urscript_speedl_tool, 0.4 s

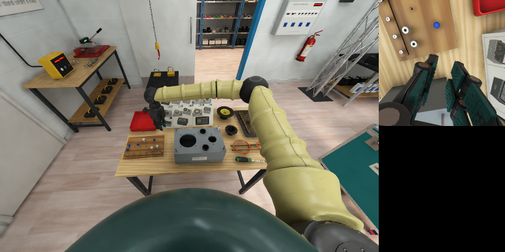R -190 616 556, 1 100 -1, 43 0 90, 24. Base. Head -5 48. Camera 783, 0 74 67, 100 0 0

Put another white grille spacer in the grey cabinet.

speedl(in_tool([0.205, -0.099, 0.120, 0.00, 0.00, 0.00]), a=5)
rq_move(201)
set_base([0.000, 0.000, 0.000])
set_head([0.00, 0.00])
